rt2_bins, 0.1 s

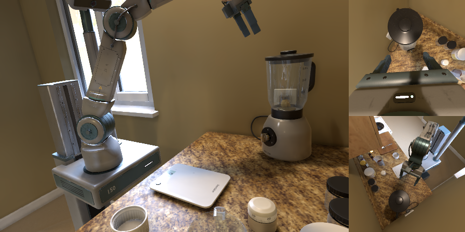R 550 328 459, 37 25 -90, 56 -83 0, 89. Camera 769 -437 406, -58 77 -27, 81 57 -12

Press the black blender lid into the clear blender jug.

0 128 128 128 128 128 128 48
